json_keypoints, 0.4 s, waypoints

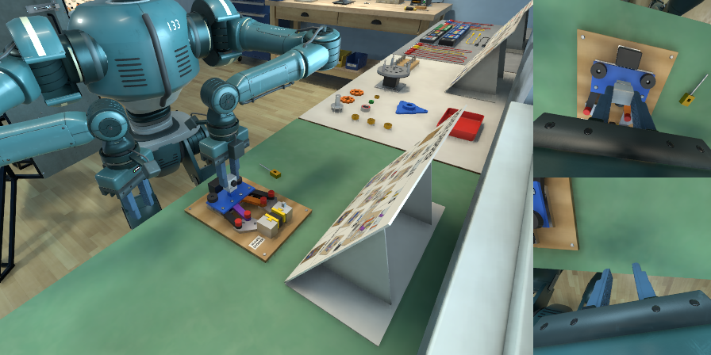R 318 -170 907, 0 0 -100, 53 -85 0, 33. L 351 34 905, 0 -1 -100, -22 97 -1, 29. Base. Camera 873 -245 1352, -63 48 -61, 62 79 -2
{"right": {"points": [318.5, -170.8, 1027.5, 304.5, -147.8, 907.6, 332.5, -193.1, 907.4]}, "left": {"points": [350.6, 34.8, 1024.6, 345.4, 57.8, 904.4, 356.3, 10.3, 904.7]}, "base": [0.0, 0.0, 0.000]}

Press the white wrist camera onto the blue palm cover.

{"right": {"points": [318.6, -170.9, 1027.4, 304.5, -147.9, 907.5, 332.5, -193.1, 907.4]}, "left": {"points": [353.2, 35.2, 1019.3, 349.4, 52.2, 899.2, 357.5, 16.9, 899.4]}, "base": [-0.1, -0.1, 0.000]}
